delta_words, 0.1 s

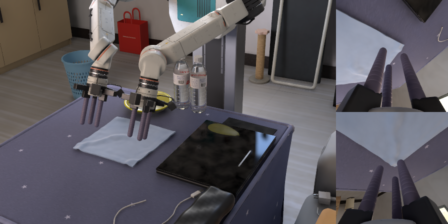R -294 719 1338, -23 90 -38, 90 5 -43, 40. L -122 720 1237, -23 90 -38, 26 -32 -91, 40. Camera 1460, -2 46 89, 100 4 0

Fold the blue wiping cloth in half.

R right 13 up 8 away 28 tipaway 5 cw 2 tipright 3 L right 17 up 8 away 25 tipaway 4 cw 5 tipright 4
